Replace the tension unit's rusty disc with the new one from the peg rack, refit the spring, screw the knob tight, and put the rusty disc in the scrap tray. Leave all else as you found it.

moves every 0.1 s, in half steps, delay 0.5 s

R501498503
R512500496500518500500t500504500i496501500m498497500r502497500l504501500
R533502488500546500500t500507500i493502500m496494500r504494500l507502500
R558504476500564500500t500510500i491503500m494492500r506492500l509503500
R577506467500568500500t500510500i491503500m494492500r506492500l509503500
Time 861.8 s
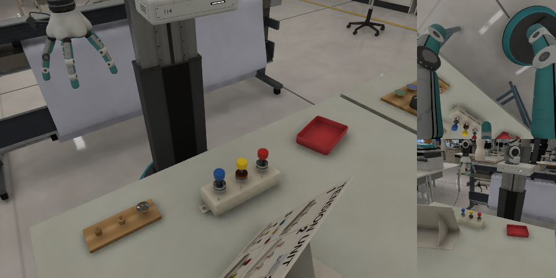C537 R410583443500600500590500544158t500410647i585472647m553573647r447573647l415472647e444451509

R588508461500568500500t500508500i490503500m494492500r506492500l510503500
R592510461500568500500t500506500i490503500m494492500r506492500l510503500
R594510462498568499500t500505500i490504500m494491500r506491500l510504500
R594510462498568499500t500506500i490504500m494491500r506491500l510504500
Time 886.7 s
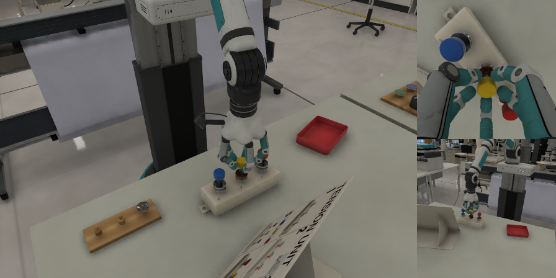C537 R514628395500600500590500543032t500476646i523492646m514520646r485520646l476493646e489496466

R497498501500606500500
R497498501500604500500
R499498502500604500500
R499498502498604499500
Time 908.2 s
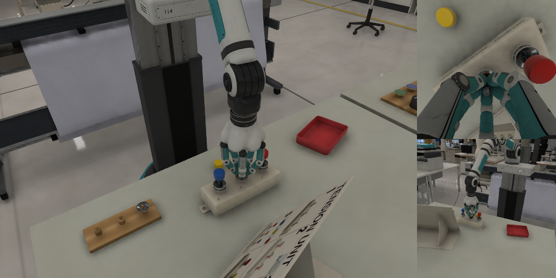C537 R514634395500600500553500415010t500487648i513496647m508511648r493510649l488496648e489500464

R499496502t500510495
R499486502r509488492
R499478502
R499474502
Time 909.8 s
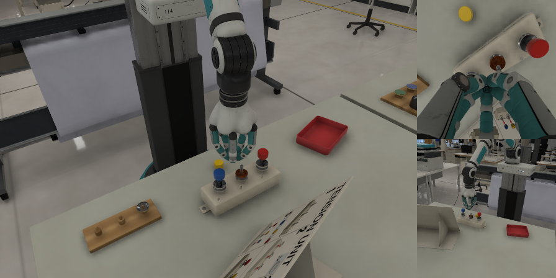C537 R506620393500600500553500415008t500488647i512496647m507510647r493509648l490497647e485491467

R399506477
R399512477
R398516474
R400526475500502500500
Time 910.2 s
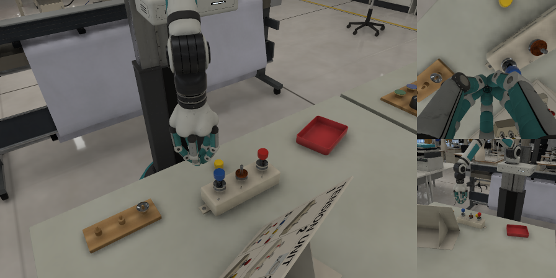C537 R484617387500600500553500415008t500488647i512496647m508510647r494509648l490497647e474489465

R403534477
R413544481
R426548484
R450550490
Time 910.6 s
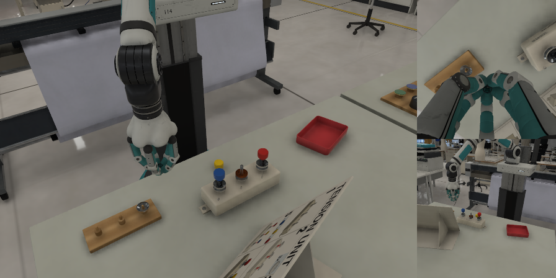C537 R462620382500600500553500415008t500488647i512496647m508510647r494509647l490497647e463492463

R472548495
R487538499
R497524501t500510494i487505492m493488492l511505493
R501512503
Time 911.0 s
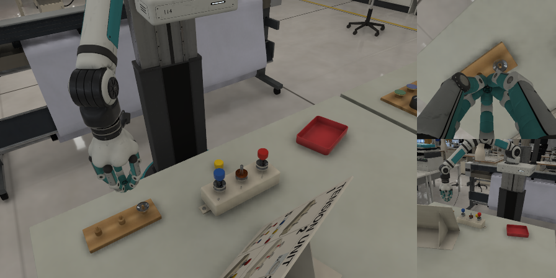C537 R442628377501600501552500415008t500488647i512496647m508510647r494509647l490497647e452503459

R501504503
hold
R499500502
hold
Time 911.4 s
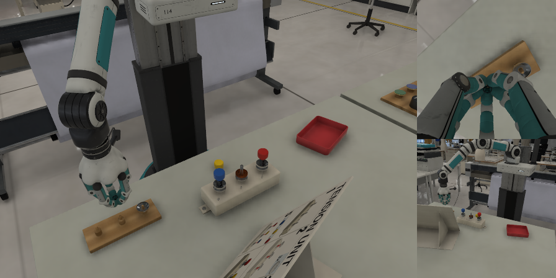C537 R436638376501600501552500415008t500488647i512496647m508510647r494509647l490497647e448514456

hold
hold
hold
hold
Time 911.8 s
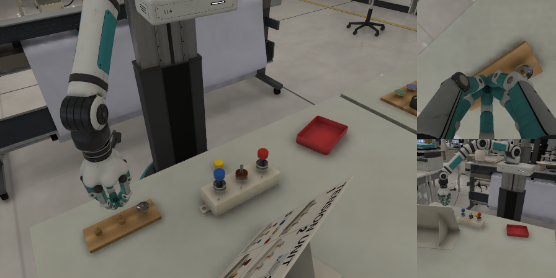C537 R436639376500600500552500415007t500489647i512496647m508510647r494509648l490497647e448515456

R503498503
hold
R503496503
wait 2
R502498501
R502498496
R503498493
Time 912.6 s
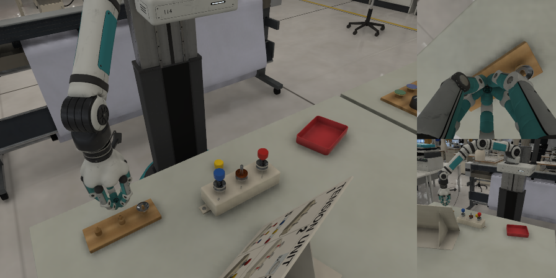C537 R436640376500600500552500414007t500489647i512496647m508510647r494509648l490497647e448515456

R505498493
R506498492t501510495l510505494
R506498492
R504498491
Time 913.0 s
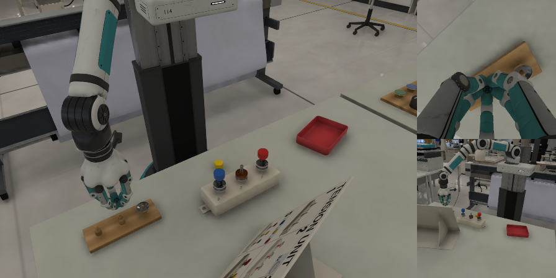C537 R436640375500600500552500414007t500489647i512496647m508510647r494509648l490497647e448515456

R505498493
R505498493
R504498491
R504498491
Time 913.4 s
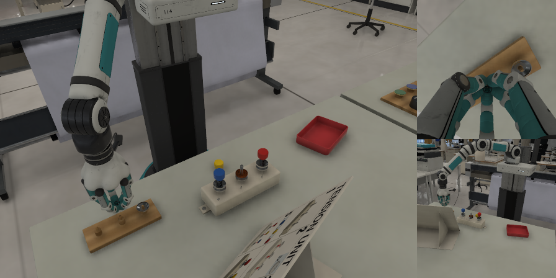C537 R437640373500600500552500414008t500489647i512496647m508510647r494509648l490497647e449517456

R504498491
R504498491
hold
R502502501
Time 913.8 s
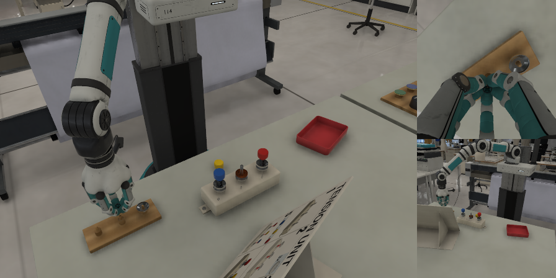C537 R438640371500600500552500414008t500489647i512496647m508510647r494509648l490497647e449520455

hold
R501502503
R499502502
hold
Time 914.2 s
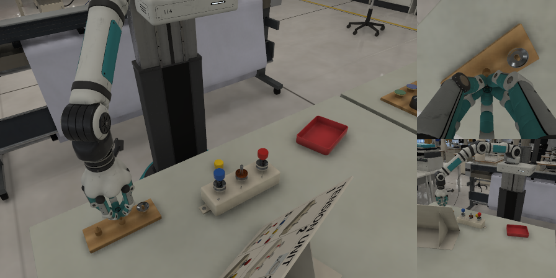C537 R439640368500600500552500415008t500489647i512496647m508510647r494509648l490497647e450523455

R499502502
R501506503
R501508503
R501506503
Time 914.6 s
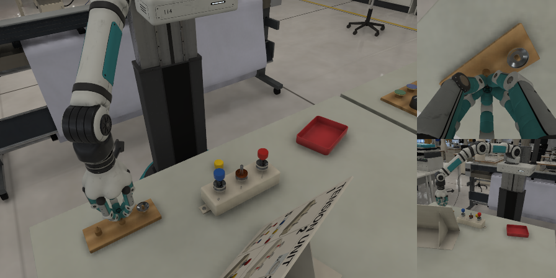C537 R439641368500600500552500414008t500489647i512496647m508510647r494509648l490497647e450524454

hold
Rt501510494i486506491l510504494
hold
hold
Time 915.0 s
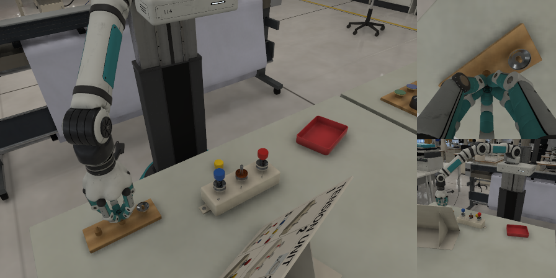C537 R439642368500600500552500414008t500489647i512496647m508510647r494509648l490497647e450525454

Rt501507497i491503495m496492496r506492495l506503497
Rt500502499i498501499m499498499r501498499l502501499
Rt500499500i501500500m501500500r499500500l499500500
Rm501500500
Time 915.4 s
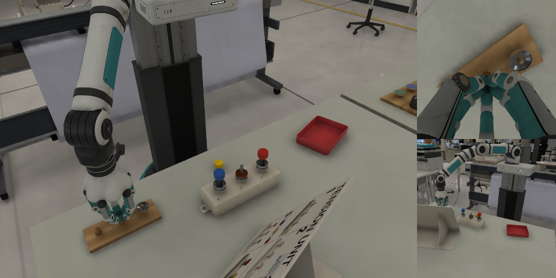C537 R439643368500600500552500414007t500489647i512496647m508510647r494509648l490497647e450526454

Rt500499499i501500499m501500499r500500499l499500499
Rm501501499r500501499
Rt500497499i503499499m502503499r498503499l497499499
Rt500493500i507498500m504506500r494507499l491497500
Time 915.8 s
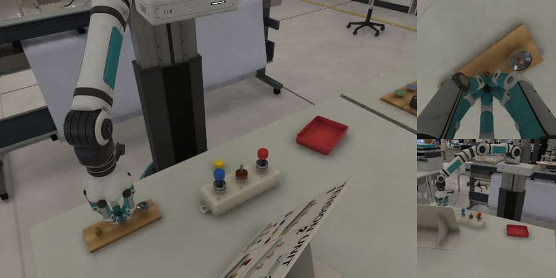C537 R439643368500600500552500414009t500488648i513496647m508511647r493510648l489496648e450526454

Rt500490500i509497500m505508500r493508499l489497500
Rt500490500i511496501m506509500r493509500l489496500
Rt500493500
Ri504499500m502503500
